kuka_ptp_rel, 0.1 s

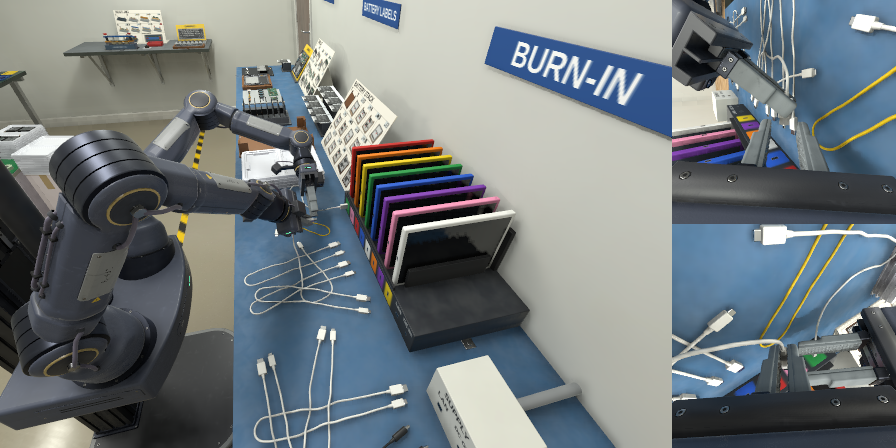R joints -23 38 12 106 -87 16 115, 524 82 63, 57 42 -70, 0 86 52, 7. L joints 38 52 51 80 2 61 -2, 548 109 75, 0 -87 -50, 0 50 -87, 27. Torso joints 400. Base. Camera 432 -585 607, 20 74 -64, 97 -24 1

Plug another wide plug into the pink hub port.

R: PTP_REL {A1 -0.01, A2 -0.01, A3 -0.01, A4 0.02, A5 -0.04, A6 0.00, A7 0.05}
R: GRIP(5.0)
L: PTP_REL {A1 0.56, A2 -0.84, A3 0.00, A4 -0.10, A5 0.19, A6 0.54, A7 0.18}
